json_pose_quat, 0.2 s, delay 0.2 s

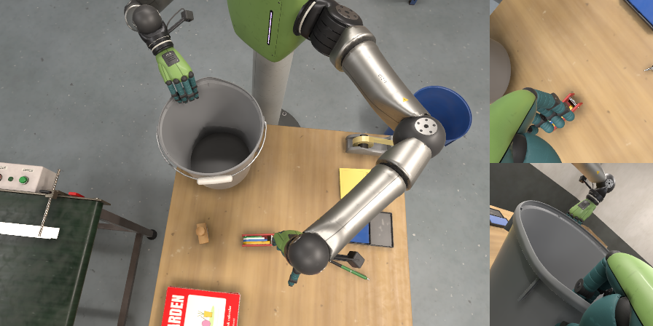R 390 26 232, 11 43 -90, 23 87 44, 7, tips 14 27 126, 21 49 125, 4 48 122, -12 48 122, -28 55 110. L 541 528 200, 46 27 -85, 65 55 52, 76, tips 15 -1 124, 21 -92 125, 4 -92 125, -12 -93 121, -28 -94 107. Camera 631 460 1027, -23 -22 -95, -69 72 0
{"right": {"position": [0.390, 0.026, 0.232], "rotation": [0.027, 0.125, 0.966, 0.226], "gripper": 0.007, "thumb": [0.014, 0.027, 0.126], "index": [0.021, 0.049, 0.125], "middle": [0.004, 0.048, 0.122], "ring": [-0.012, 0.048, 0.122], "little": [-0.028, 0.055, 0.110]}, "left": {"position": [0.541, 0.528, 0.200], "rotation": [0.155, 0.418, 0.865, 0.229], "gripper": 0.076, "thumb": [0.015, -0.001, 0.124], "index": [0.021, -0.092, 0.125], "middle": [0.004, -0.092, 0.125], "ring": [-0.012, -0.093, 0.121], "little": [-0.028, -0.094, 0.107]}}

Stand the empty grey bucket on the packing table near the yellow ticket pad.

{"right": {"position": [0.373, 0.060, 0.257], "rotation": [0.025, 0.104, 0.965, 0.241], "gripper": 0.000, "thumb": [0.019, 0.061, 0.113], "index": [0.020, 0.042, 0.122], "ring": [-0.012, 0.045, 0.120], "little": [-0.027, 0.051, 0.109]}, "left": {"position": [0.541, 0.527, 0.200], "middle": [0.004, -0.093, 0.125], "little": [-0.027, -0.094, 0.107]}}
